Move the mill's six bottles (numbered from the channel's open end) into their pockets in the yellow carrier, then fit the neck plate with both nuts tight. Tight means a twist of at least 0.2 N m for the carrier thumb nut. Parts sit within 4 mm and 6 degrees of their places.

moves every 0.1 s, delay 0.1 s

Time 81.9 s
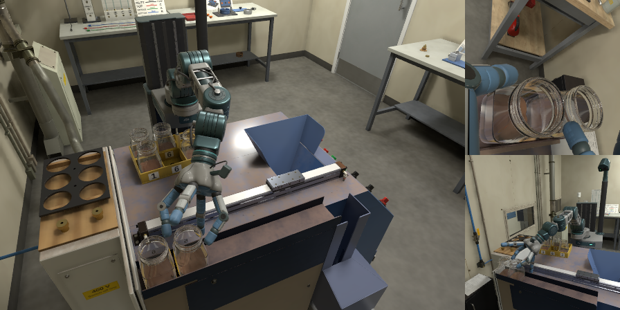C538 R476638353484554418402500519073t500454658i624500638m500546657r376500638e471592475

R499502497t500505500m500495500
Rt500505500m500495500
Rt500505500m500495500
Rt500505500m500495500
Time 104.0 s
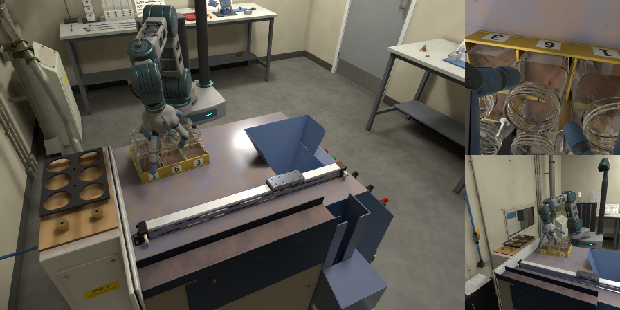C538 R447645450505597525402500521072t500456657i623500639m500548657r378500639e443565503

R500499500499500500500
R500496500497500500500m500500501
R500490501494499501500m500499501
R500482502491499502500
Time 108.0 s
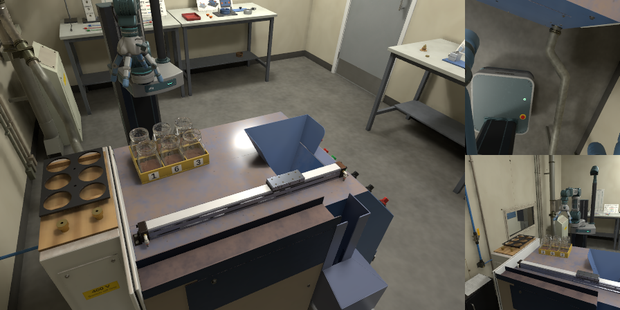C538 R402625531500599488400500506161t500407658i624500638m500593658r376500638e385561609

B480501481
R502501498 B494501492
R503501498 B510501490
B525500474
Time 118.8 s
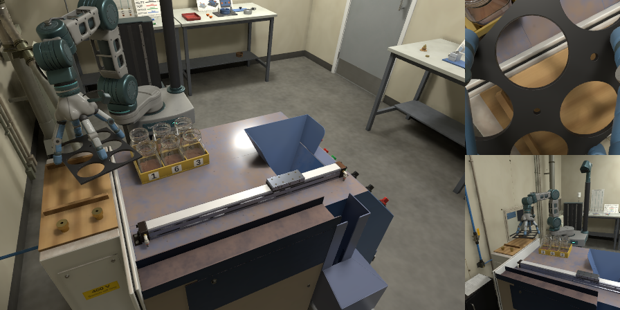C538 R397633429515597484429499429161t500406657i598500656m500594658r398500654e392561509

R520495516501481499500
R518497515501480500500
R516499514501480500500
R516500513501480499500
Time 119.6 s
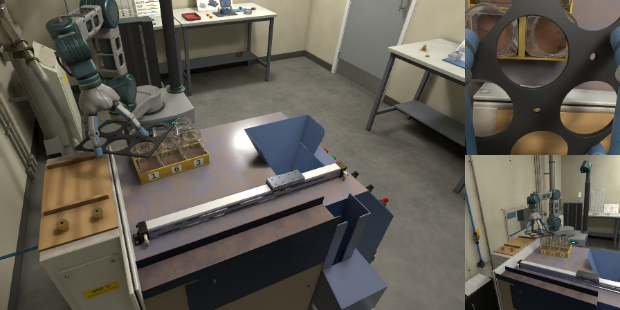C538 R412631442521598495480499402161t500406657i598500656m500594658r398500654e392561513

R515501512501481500500
R516501512500481500500
R516500512500481500500
R515500512500481500500
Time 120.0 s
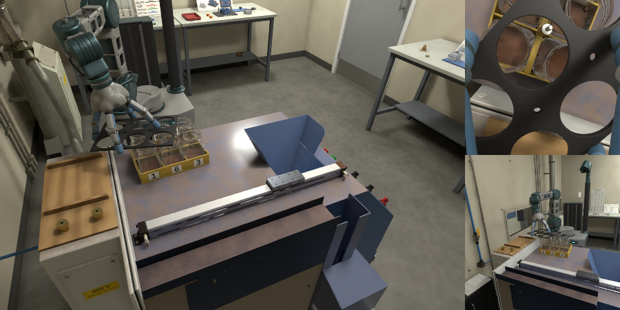C538 R418631447521598502509500400161t500407657i598500656m500594658r398500654e393561513

R515501512500481500500
R514501512501482500500
R512500510501485500500
R510500507500488499500
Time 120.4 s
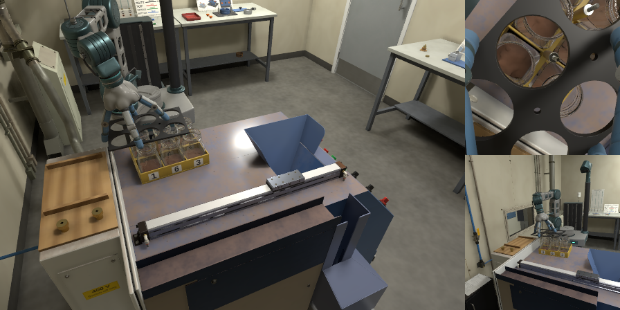C538 R424632452519598508536500407161t500407657i598500656m500594658r398500654e394561512

R507500505500491499500
R504500504500495500500
R502500502500498500500
hold
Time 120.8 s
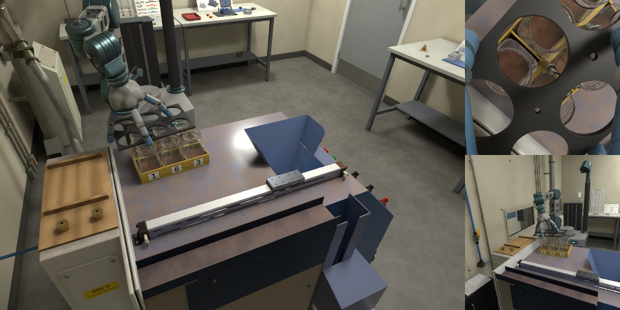C538 R427632454519598509546500411161t500407657i598500656m500594658r398500654e394561512

hold
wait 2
R503500501t500511504m500481506r504500502
R505500502
hold
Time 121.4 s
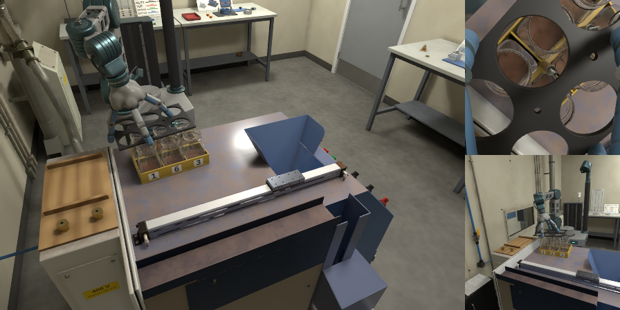C538 R428632455519598509546500411161t500407657i598500656m500593658r398500654e395561512

hold
R500499500
hold
hold
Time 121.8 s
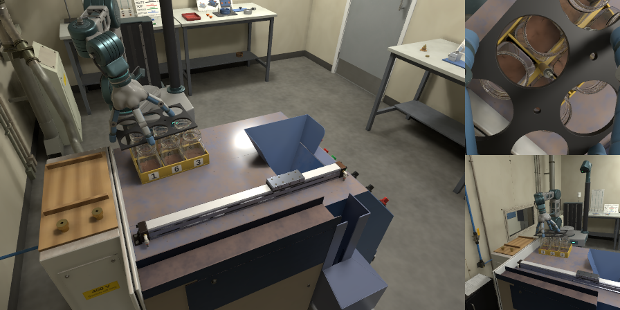C538 R428632455519598509546500411161t500406657i598500656m500593658r398500654e395561512

R505503503500500501500
R511506506500500502500
R519509510499499504500
R522512512498499504500
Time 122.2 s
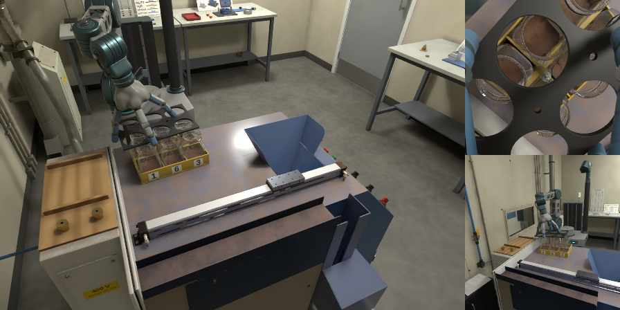C538 R431633456517598509546500411161t500406657i598500656m500593658r398500654e396561513

R517513510499500503500
R508512505
R502507501
R500502500499500500500
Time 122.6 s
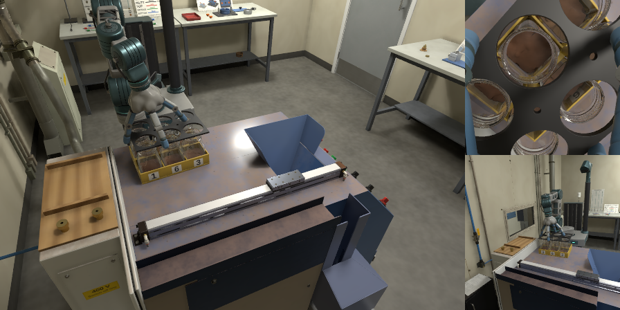C538 R437639460513599508546502411161t500407657i598500656m500593658r398500654e398561516

hold
hold
hold
hold
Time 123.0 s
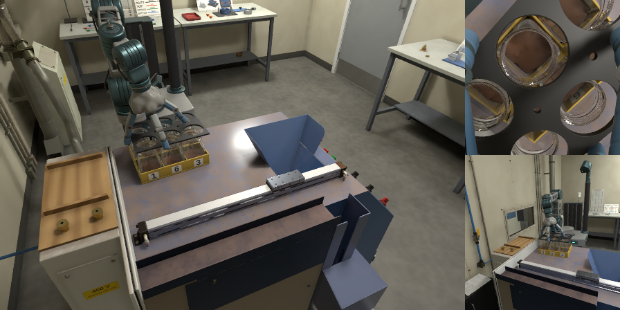C538 R437639460513599508546501411161t500407657i598500656m500593658r398500654e397561516

hold
R499499500
R498500500
R498502500
R499504500
R500505500
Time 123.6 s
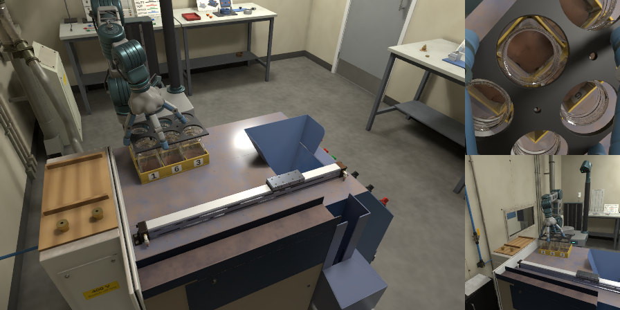C538 R437640460513599508546501411161t500406657i598500656m500593658r398500654e397561517

R500499500
hold
hold
hold
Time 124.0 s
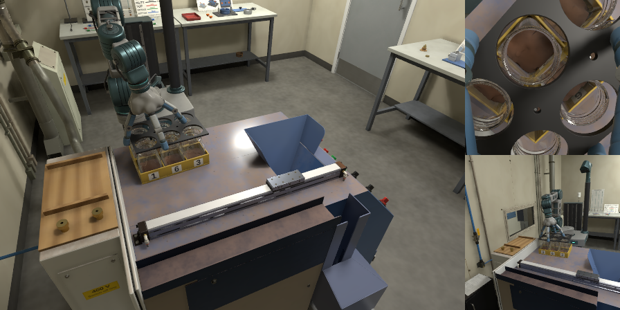C538 R437640460513599508546501411161t500406657i598500656m500593658r398500654e397561517

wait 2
R501501499
R501502498
hold
R501501499
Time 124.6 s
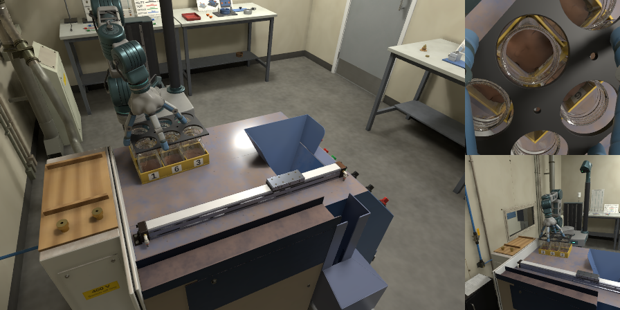C538 R437640459513599508546501411161t500406657i598500656m500593658r398500654e397561516

R501501500
R501501501
R500501501
R499501501
hold
R499501501
hold
R498501500
R499501499
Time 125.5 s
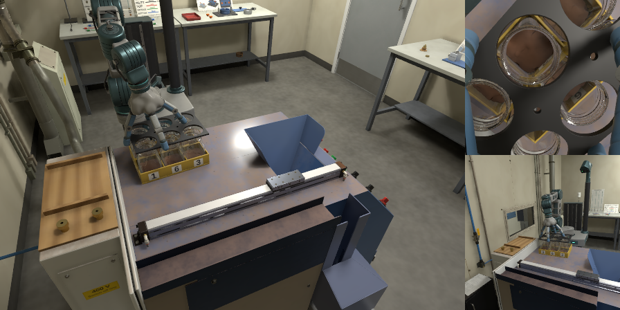C538 R437640460513599507546501411161t500406657i598500656m500593658r398500654e397561517

hold
R500501499
R500501499
R501501499
hold
R501501500
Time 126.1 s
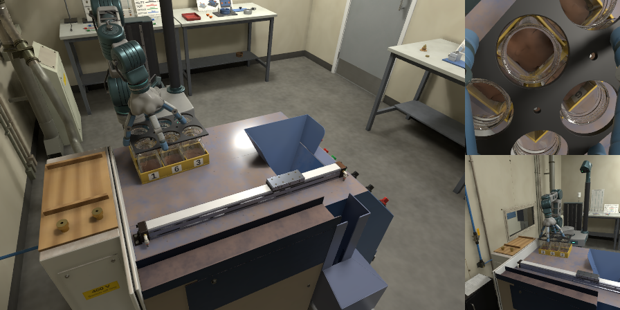C538 R437640459513599508546501411161t500406657i598500656m500593658r398500654e397561516

R501501501
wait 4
R501502501
R501505501
R501507501
R501498500
hold
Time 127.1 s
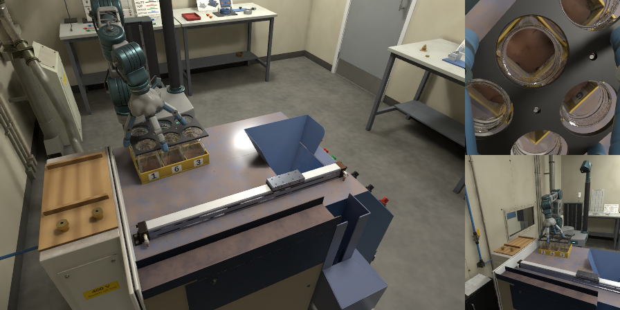C538 R437642459513599508546501411161t500406657i598500656m500593658r398500654e397561516

hold
hold
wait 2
R502501500
R503501499
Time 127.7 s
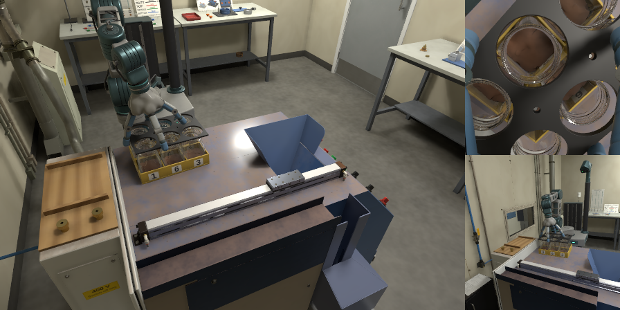C538 R437640459512599508546501411161t500406657i598500656m500593658r398500654e397561516

R503501500
R504501501
R503500502
R503500503
R502500504
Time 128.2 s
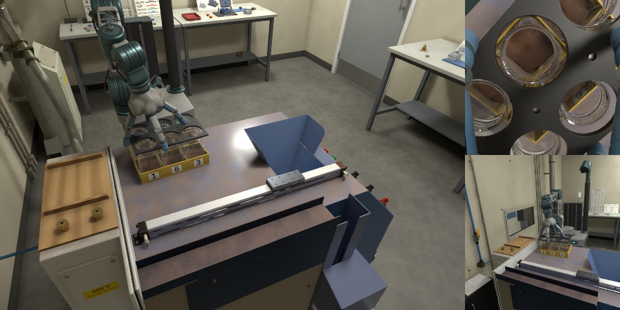C538 R437640459513599508546501411161t500406657i598500656m500593658r398500654e398561516

R501500504
R500500503
R500500502
R500500501
R499500500
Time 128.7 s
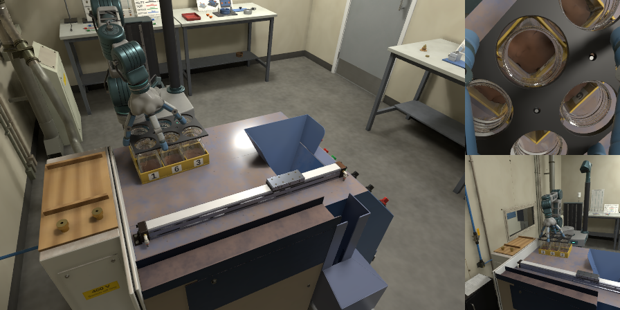C538 R436640460513599507546501411161t500407658i598500656m500593658r398500654e397561517

R500500499
R500500498
R501500498
R502500498
R502499499
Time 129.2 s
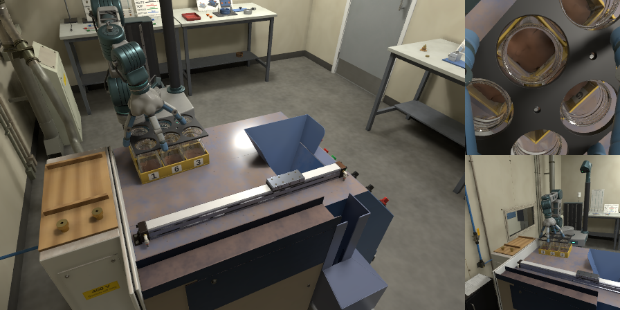C538 R436641459513599508546501411161t500406658i598500656m500593658r398500654e397561516

hold
R502499501
R501499502
hold
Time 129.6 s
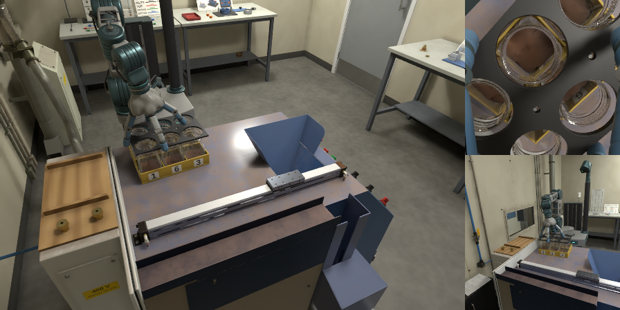C538 R437641459512599508546501411161t500406657i598500656m500592658r398500654e398561516

hold
R501500501
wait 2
R501502501
R501504501
R501506501
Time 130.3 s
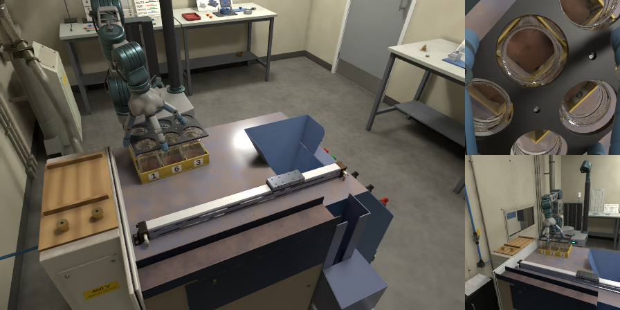C538 R437641459513599507546501411161t500406657i598500656m500593658r398500654e397561516

R501506501
R501506501
R501506501
R502506501
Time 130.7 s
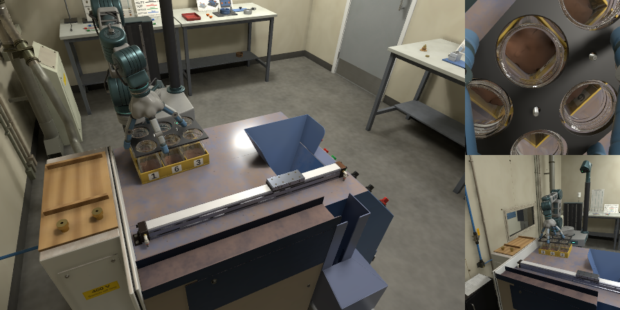C538 R437643459513599508546501411161t500406657i598500656m500593658r398500654e398561516

R502506501
R501506501
R501506501
R501499500
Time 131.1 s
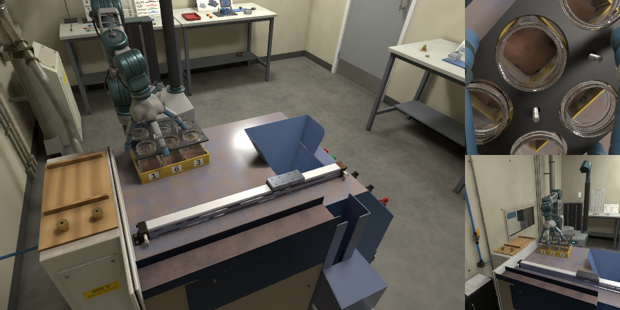C538 R437646459513599507546501411161t500406657i598500656m500593658r398500654e398561516

R501499501
R501500501
hold
hold
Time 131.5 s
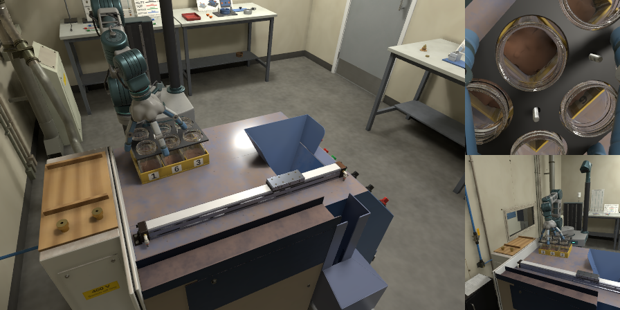C538 R437645459513599507546501411161t500406658i598500656m500593658r398500654e398561516

hold
Rt500508503m500486504r503500501
Rt500503501m500495502r501500500
Rt500501500m500499500r500500501
R501498501t500501500m500499500r500500501
R501495501t500501501
R501491501r500500499
R501486500r501500500
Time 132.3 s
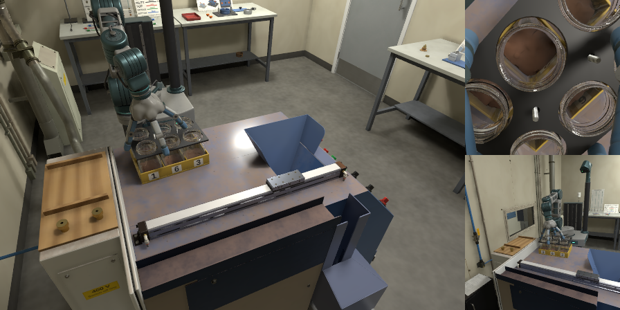C538 R437645460513599508546501411161t500406657i598500656m500594657r396500653e398561516

R500477500r502500500
R500470500i512500494m500500501r491500495
R500474500i515500491m500501500r486500491
R500483500501500500500i515500491r486500490
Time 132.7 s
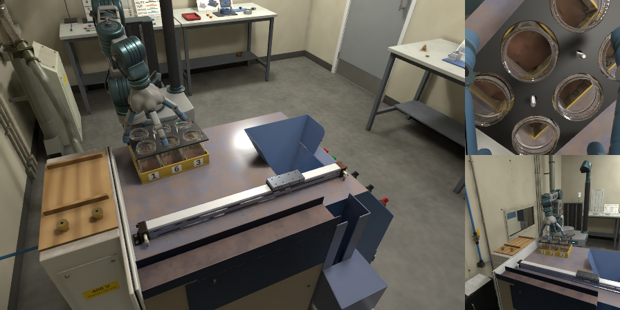C538 R437635460513599507546500411161t500407658i600500655m500593658r396500653e398561517

R499492499i514500490r491500493
R499497499i512500491r494500495
Ri509500493r494500495
Rr495500495
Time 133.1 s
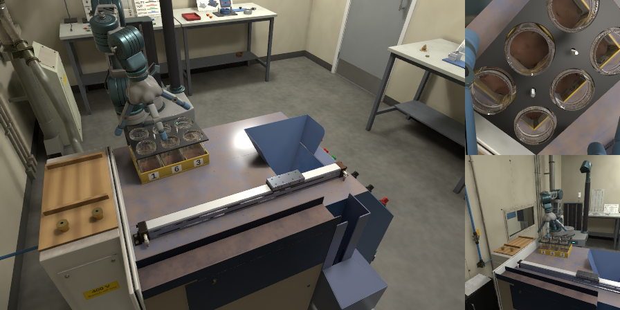C538 R437630459513599508546501411161t500407658i619500643m500593658r381500643e398561516

hold
Ri501500499
Ri501500499
R500501501
hold
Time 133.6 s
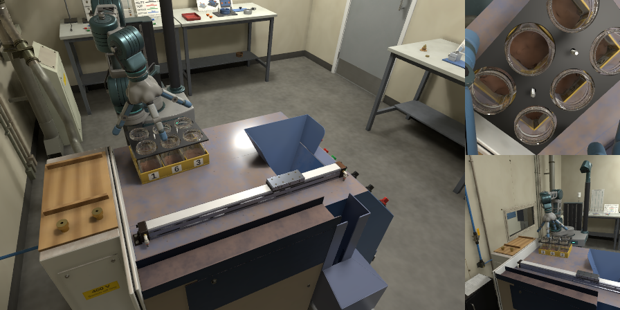C538 R437631459513599508546501411161t500407658i623500639m500593658r377500639e398561516

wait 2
Ri499500501r501500501
Ri492500507r508500507
Ri481500514r519500514
Ri479500514r521500514
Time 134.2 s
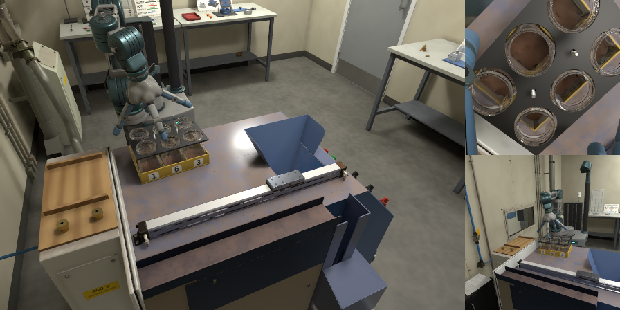C538 R437631460513599508546501411161t500407658i619500642m500594658r381500642e398561516

Ri478500512r522500512
Ri485500507
hold
hold
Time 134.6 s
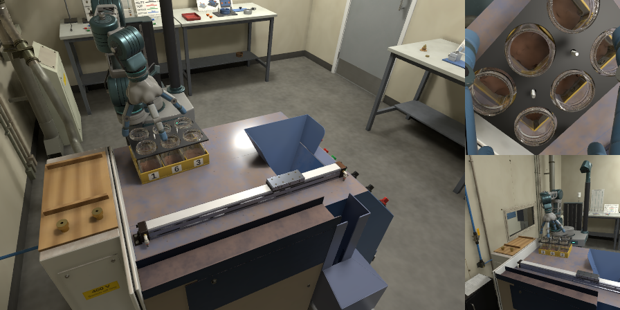C538 R437631460513599508546501411161t500407658i597500656m500594658r403500656e398561516

hold
R498500494499498500500t500512500i487500501m500488500r513500501
R496499487498496500500i487500500
R493499476496492500500t500509499i489500500m500490500r511500500
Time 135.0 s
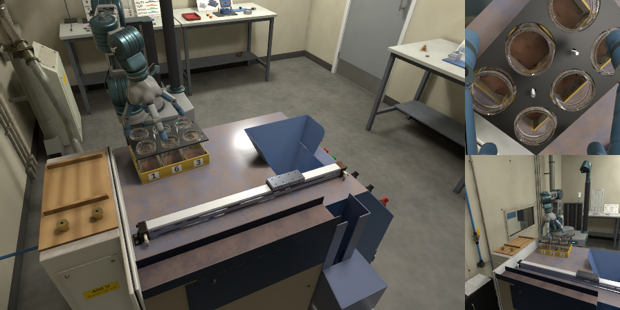C538 R437631459513599508547501412161t500410659i591500658m500591658r409500658e398561515

R490499466494488500500t500509499i490500499m500490499r510500499
R489499458493485501500t500510499i489500499m500490499r510500499
R488498452493483503500t500511500i489500500m500490500r511500500
R487498449494482504500t500512500i488500500m500489500r512500500
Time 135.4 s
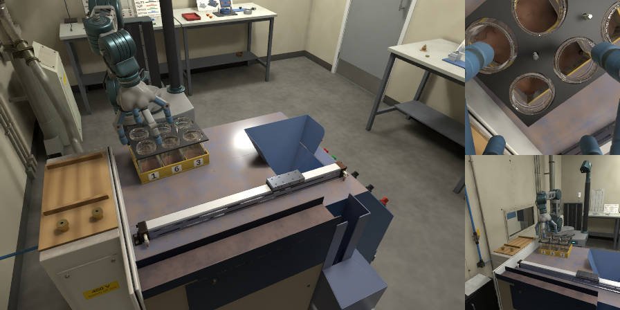C538 R433631445512599503561495421132t500425658i575500658m500576658r424500658e399561508

R486499449494482504500t500512500i488500500m500488500r512500500
R485501449495482504500t500511500i488500500m500489500r511500500
R486502449496482504500t500512500i488500500m500489500r512500500
R486505449496481503500t500512500i488500500m500488500r512500500
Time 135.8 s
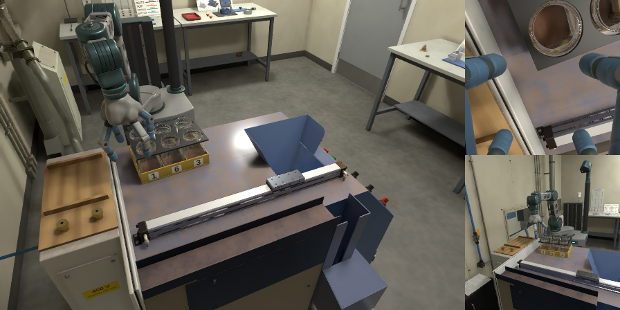C538 R427630424506600499580494440104t500440658i561500657m500563658r438500658e401563493

R486506449496480503500t500512500i488500500m500488500r512500500
R484507450497480503500t500512500i488500500m500488500r512500500
R485509451497481503500t500505500i489500500m500488500r512500500
R487509454498482503500t500505500i495500500m500494500r505500500
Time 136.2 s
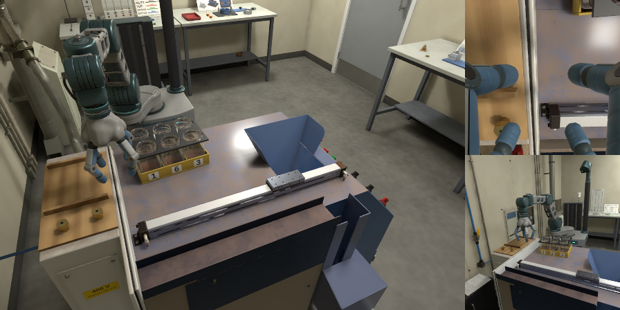C538 R420633403503600497594496466075t500455658i547500658m500549658r452500658e403571475

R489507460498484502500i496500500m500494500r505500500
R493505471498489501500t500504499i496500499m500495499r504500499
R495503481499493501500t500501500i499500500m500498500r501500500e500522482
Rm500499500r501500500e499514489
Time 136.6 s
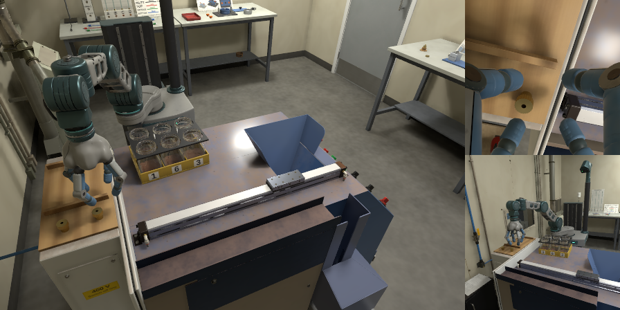C538 R415637387501600496599499488061t500460657i540500657m500540658r460500658e405583460

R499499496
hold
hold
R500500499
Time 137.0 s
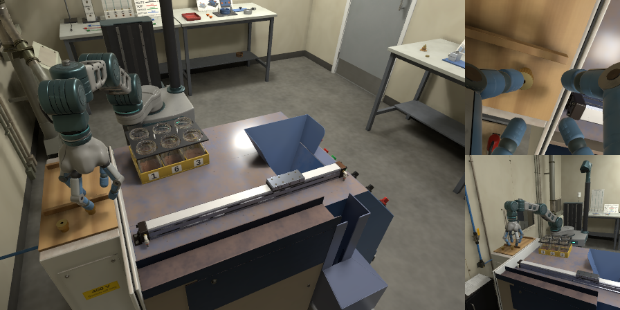C538 R415637384500600496600500491060t500460658i540500658m500540658r460500658e405587457

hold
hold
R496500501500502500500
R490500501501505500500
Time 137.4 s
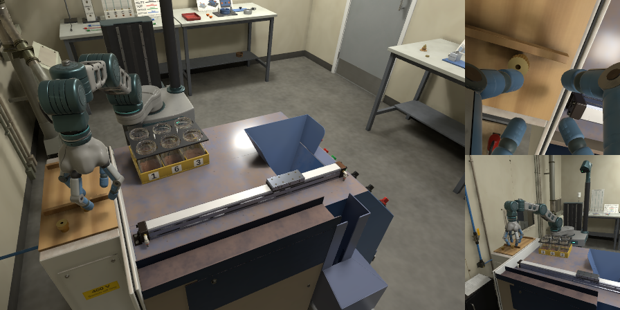C538 R415637384500600495600499491060t500460658i540500658m500540658r460500658e405587457

R482500502502509500500
R478500502503511500500
R480500502503509500500
R487500501502506500500
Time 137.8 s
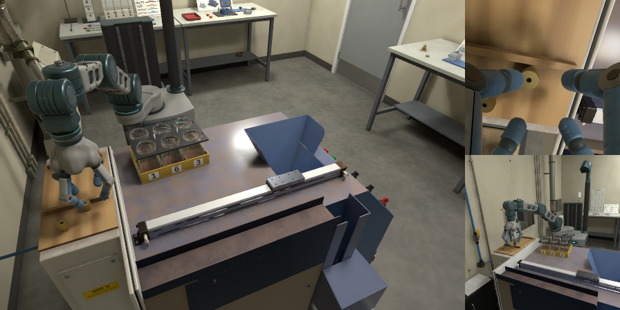C538 R408637385500600498598500479060t500460658i540500658m500540658r460500658e402588456

R494500500501503500500
hold
hold
hold
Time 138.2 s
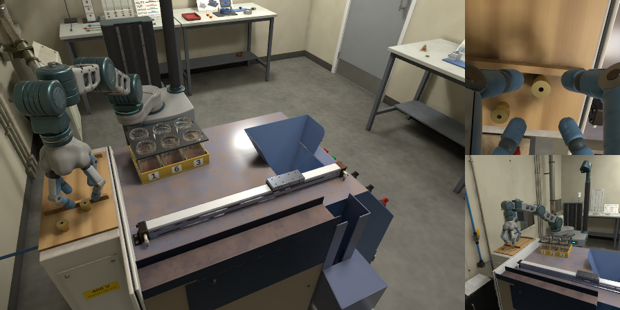C538 R405637385500600500596500474060t500460658i540500658m500540658r460500658e401589455

R500505500t500505500i495500500m500494500r505500500
R500512500
R500518500t500506500i495500500m500494500r505500500
R500520500t500506500i495500500m500495500r505500500
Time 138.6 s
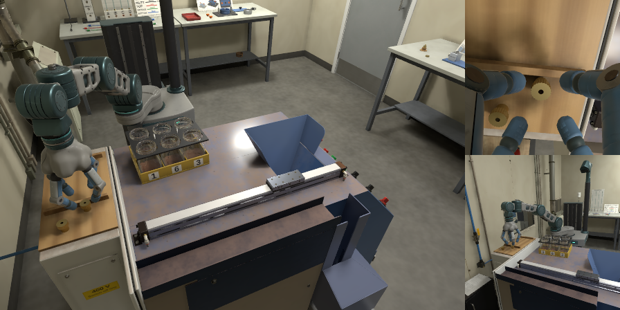C538 R405640385500600500596500474051t500465658i536500658m500535658r464500658e401588456

R500518500t500502499i498500499m500497499r502500499
R500513500t500505499i492500498m500492498r507500498
R500509500t500502499i498500499m500497499r502500499
Rt500505499i493500498m500493498r507500498
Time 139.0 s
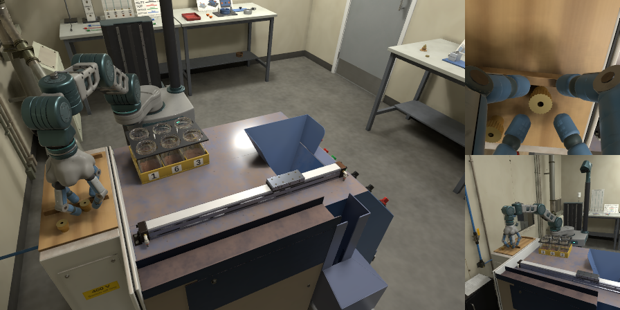C538 R405645385500600500596500474042t500469657i532500656m500530657r468500657e400587457

Rt500506498i490500497m500491496r510500497
Rt500507498i489500497m500490496r511500496
hold
Rt500504500m500496499
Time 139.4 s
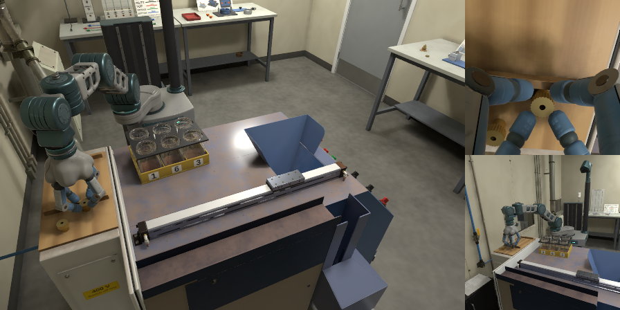C538 R404646385500600500596500473027t500475654i522500654m500521654r478500654e401587457

Ri497500499m500497499r503500499
Rt500502500m500497499
Rt500502500i497500499m500496499r504500499
R502500499
